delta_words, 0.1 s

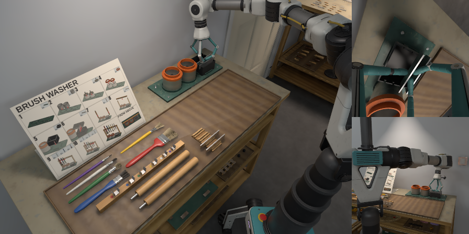R 167 802 1175, 17 97 -19, 66 -25 -70, 13, tips 0 -13 167, 11 7 167, -11 7 167. Base. Camera 851, 1 72 70, 100 -2 0

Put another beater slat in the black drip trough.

R up 1 open 1t500500500i500501500m500500501 B500500500
